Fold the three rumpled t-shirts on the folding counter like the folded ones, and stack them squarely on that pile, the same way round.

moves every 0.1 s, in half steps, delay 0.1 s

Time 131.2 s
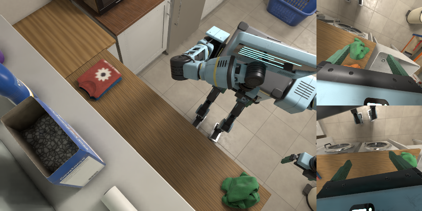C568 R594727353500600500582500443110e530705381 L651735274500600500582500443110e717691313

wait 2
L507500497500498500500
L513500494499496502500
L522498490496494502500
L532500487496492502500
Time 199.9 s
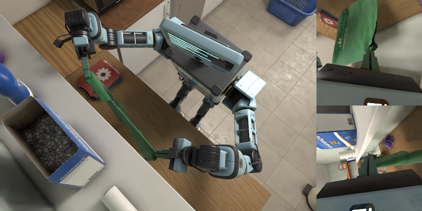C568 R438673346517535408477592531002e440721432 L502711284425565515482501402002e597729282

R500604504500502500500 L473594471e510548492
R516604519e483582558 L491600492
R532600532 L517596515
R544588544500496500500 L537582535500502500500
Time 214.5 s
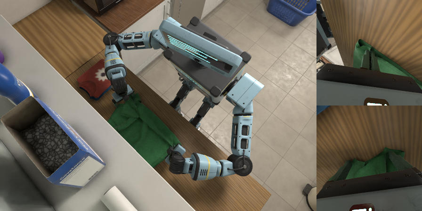C568 R455808385501600500581499559110e438761460 L528807313502583556437544436002e604768284

R498482499 L500494500
hold
hold
R500500500
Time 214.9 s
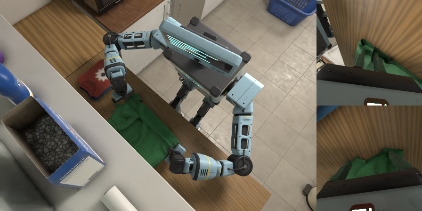C568 R454805385500600500581500559110e438760459 L528805314502583556437544436024e604768284

hold
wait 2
R501484498 L503486492500500500503
R499468497500500500494 L503468483500500500508
R497458493 L497454475494500501500
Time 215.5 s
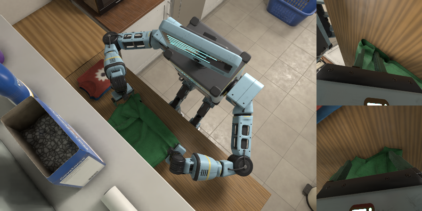C568 R454802385500600500581500559110e438760459 L529803312502583556437544436032e604768284

R493456489500500500481 L486450470490502501505e481464493
R481460477500498500500 L466454464483506504500
R467466463502496501483 L447464460475508506505
R461474452500494500500e495480455 L433474461472510506500
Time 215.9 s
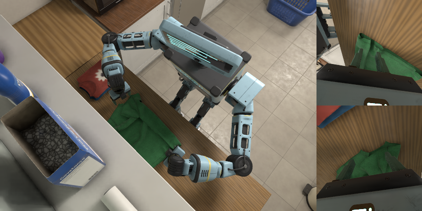C568 R452793381500600500580500560081e437756456 L524793305501588548435537434042e600761282

R457476448500494500483e495468455 L424476460471510505504
R460484451 L424484460471508505500
R465492457499498502488 L427494459471508505500
R471498463499498502500 L431506455474508505500
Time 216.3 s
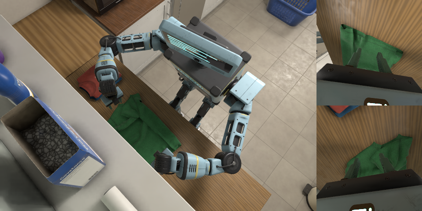C568 R443789370500600500578499563050e436752446 L508789296501596528429520432046e585754284

R475500468499498502489 L436514455474508505500
R477502472 L437524454475508503500
R480504476500500500494 L439528455475508503500
R484506481 L449530464478506501500
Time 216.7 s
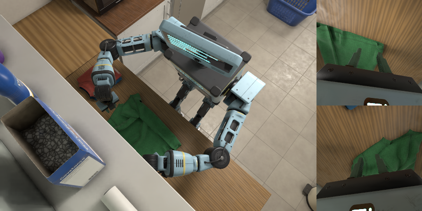C568 R438789363500600500577500563030e437751439 L495792286501600510425507435046e572750289

R490506486 L464526475483506501500
L481514486
L494506494e497494501
Re498492503
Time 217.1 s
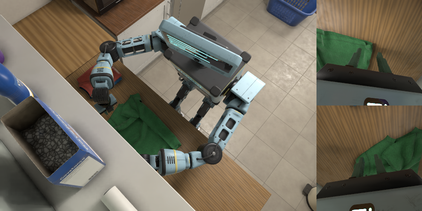C568 R436790361500600500577500563029e437752436 L488797282500600500423501437046e564750294

hold
hold
R499510497500500500497 L500506500
R501520494500500500491 L499512502
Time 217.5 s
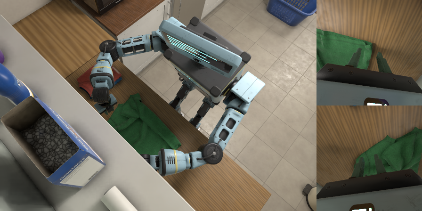C568 R436790361500600500577500563029e437751436 L488797282500600500423500437046e564749293

R502532489 L497520501
R503538488500500500494 L497524501
R503542488 L498528499
R503542488500500500495 L500526500
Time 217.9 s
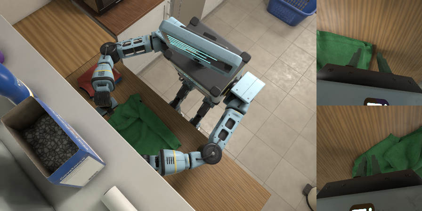C568 R437797359500600500577500563014e437753435 L488801282500600500423500437046e564751294

R503542488 L500526500
R501540487 L500526500
R502534489 L497522501
R503524492 L497516501
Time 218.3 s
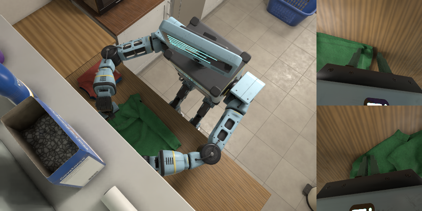C568 R437806356500600500577500563009e439758433 L488807282500600500423500437046e564754294

R500512496 L500508500
R500504500498500499497
R500504500
hold
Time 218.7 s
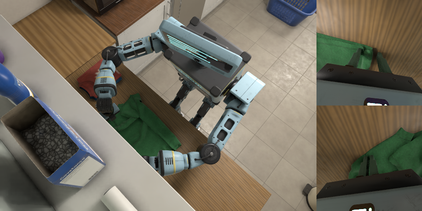C568 R437808355501600500577500563003e439759432 L488808282500600500423500437046e564755295

R500504500500500500505
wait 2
L500502500
L500504500
hold
L500506500
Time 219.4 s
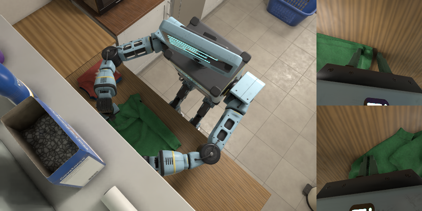C568 R437808355500600499577500563005e439759432 L488808282500600500423500437046e564755294

R500506500
hold
L500506500499500502492
L502506501
L503506502500500500492
L503506502
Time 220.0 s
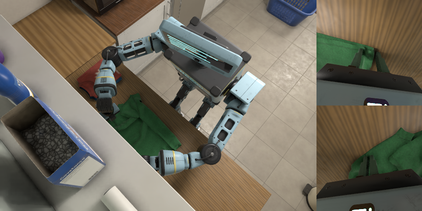C568 R437808355500600499577500563005e439759432 L488808282500600500423500437032e564755294

L503506502500500500490
L505506503500500500490
L503506502500500500490
L503506502
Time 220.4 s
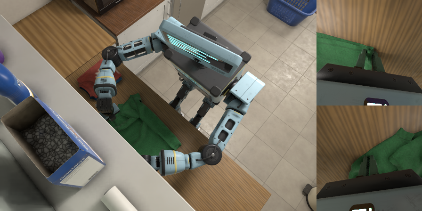C568 R437808355500600499577500563005e439759432 L489808283500600500423500437014e565755294

L503506502500500500497
L505506503
L505506503500500500495
L505506503
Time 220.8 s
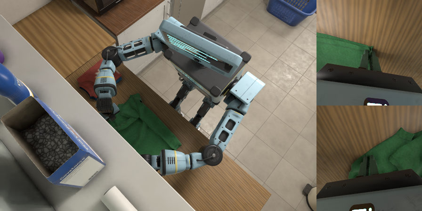C568 R437808355500600499577500563005e439759432 L490808284500600500422500437003e566756293

hold
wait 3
R496506502
R489504507
R479504511
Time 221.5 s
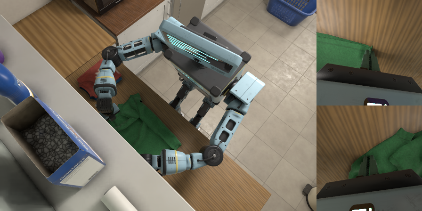C568 R437808355500600499577500564005e439759432 L490808284500600500423500437003e567756293

R476506511
R478506512 L503504499
R478504512
R478506512
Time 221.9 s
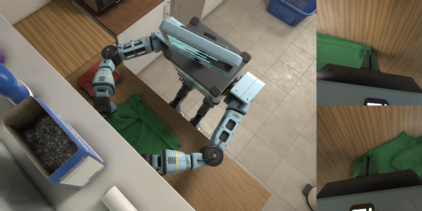C568 R433808357501600499577500564005e439759434 L490808284500600500422500437003e567756292

R478506512 L500506500
R478504512
R478504512
R478506512
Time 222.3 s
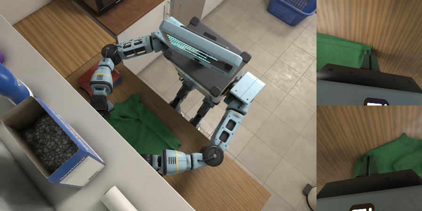C568 R429808359501600499577500563005e438759436 L490808284500600500423500437003e567756292

R476506511
R476504511 L500504500
R478504512
R482506510
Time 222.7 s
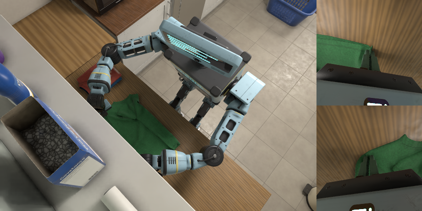C568 R425808361501600499577500564005e438758437 L490808284500600500423500437003e567756292

hold
R495504504
hold
hold
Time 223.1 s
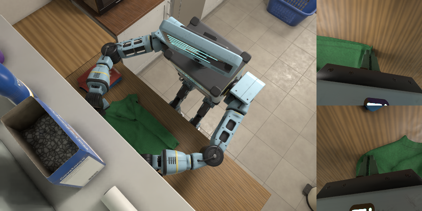C568 R423808362501600499577500564005e438758438 L490808284500600500423500437003e567756292

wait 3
R498490499502500501503
R498478499502500501507
R497468493500498500500
R497464489500494500509
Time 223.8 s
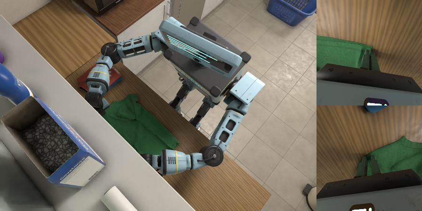C568 R423806362500600500577500563012e438757438 L490808284500600500423500437003e567756292

R494464482500486500500
R494472475500478500510
R491476466502474501500
R490480456502472501509
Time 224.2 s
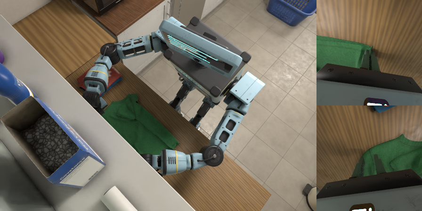C568 R422799359500600500571500571031e438754434 L490808284500600500423500437003e567756292

R486484447500472500500
R486488442500474500505
R488492448501478503500
R489496458501484503500
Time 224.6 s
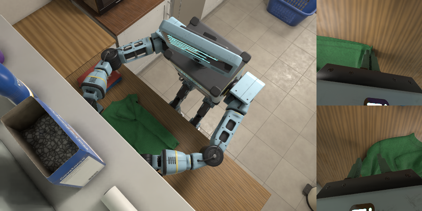C568 R419795348501600500555499584045e441751421 L490808284500600500423500437003e567756292

R492500479
R497500493
hold
hold
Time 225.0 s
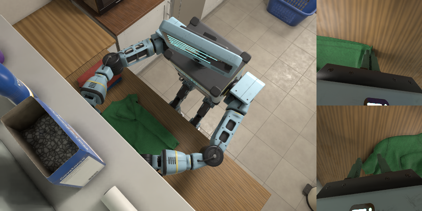C568 R418794343499600501549500587045e444749414 L490808284500600500423500437003e567756292

R506502487498502499504
R513502475498504499500
R519506465500506500500
R523508460500508500500
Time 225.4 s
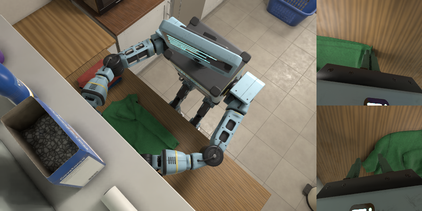C568 R420795339500600500551500586049e445749412 L490808284500600500423500437003e567756292

R523514460500508500500
R519518465500510500500
R515522476498510499500
R511522483498508499500
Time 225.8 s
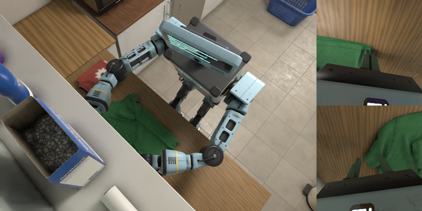C568 R424798331500600500556500583049e450750404 L490808284500600500423500437003e567756292

R505530492
R506536494
R502536497e502510501
R501526498
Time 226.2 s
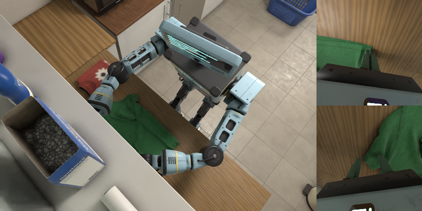C568 R426805330501600500558500581049e451753402 L490808284500600500423500437003e567756292

R500514500
hold
hold
R498502499
R498504499
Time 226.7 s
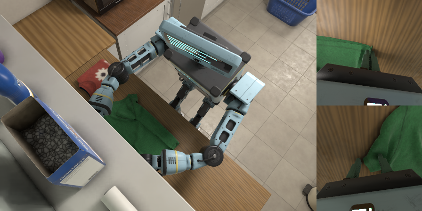C568 R426807330500600500558500581049e451754402 L490808284500600500423500437003e567756292

R500506500
R500506500
R500506500
R500506500
R500506500500500500492
hold
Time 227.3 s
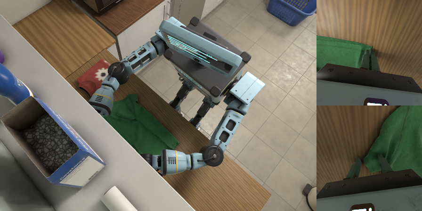C568 R426808329500600500558500581049e452754402 L490808284500600500423500437003e567756292

R501506503500500500485
R501506503
R501506503500500500490
R502508504
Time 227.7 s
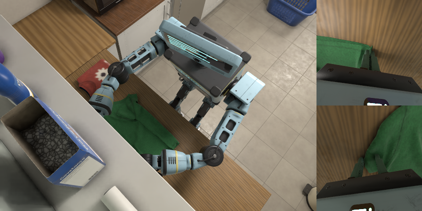C568 R426808330501600500558500581033e451754403 L490808284500600500423500437003e567756292

R502508504500500500490
R502506504500500500490
R501506503500500500494
R502508504
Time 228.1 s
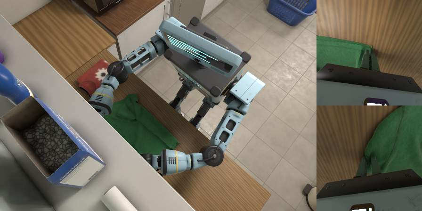C568 R427808331501600500558500581013e450754404 L490808284500600500423500437003e567756292

R502508504500500500495
R502506504
R502508504
hold
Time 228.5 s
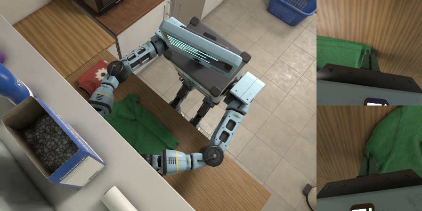C568 R427808331500600499558500581004e450755405 L490808284500600500423500437003e567756292

hold
hold
R503496507502502501500 L500502500
R509486512502504501500 L502498501
R516470517500506500500 L505492503
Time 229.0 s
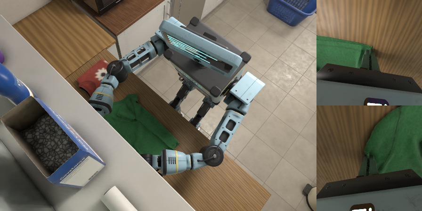C568 R427807332500600500559500581004e449755406 L490808284500600500423500437003e567756292

R521458520501508498500 L507486504
R523454524501508498500 L506484506
R523460524500508500500 L506486506499500502500
R525464525496510502500 L508486505496500502500
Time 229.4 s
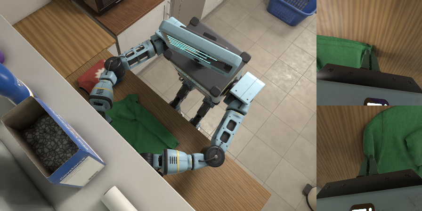C568 R431800336500600500563500578004e446753411 L492806285500600500422500437003e569755291

R527464524495512504500 L508486505494500506500
R531464526494512506500 L507486507493500507500
R533466527492512505500 L509486508493500507500
R533470530492512505500e485490540 L509488508493500507500
